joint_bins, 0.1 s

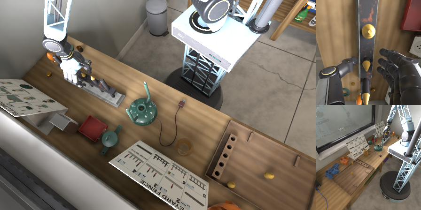R joints 27 43 -8 103 15 33 -59, 633 -365 154, 6 1 -100, 97 23 6, 59, tips 0 -44 176, 30 39 178, 0 38 178, -30 38 178. Torso joints 604. Base. Camera 681 312 974, -22 -28 -93, -68 73 -6

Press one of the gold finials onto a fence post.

127 125 127 128 127 131 129 95 128 128 128 128 128 128 128 128 128 128 128 128 128 128 128 128
